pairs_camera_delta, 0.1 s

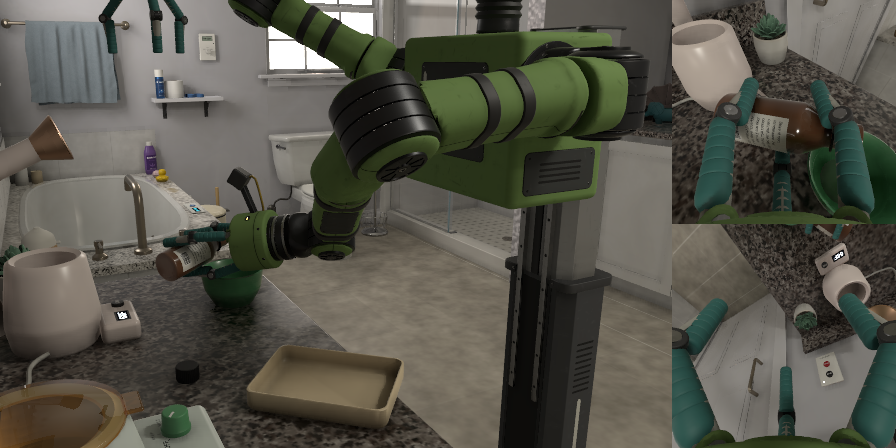R -277 -255 917, 1 97 26, 44 23 -87, 102. L -224 37 903, -95 12 28, 14 -65 75, 55. Camera 377, -1 -97 -26

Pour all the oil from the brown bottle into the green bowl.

R: position x=+0 y=+0 z=+0 | L: position x=+0 y=-1 z=+2 rotation rx=-4.0 ry=+0.0 rz=+2.1 grip=-5
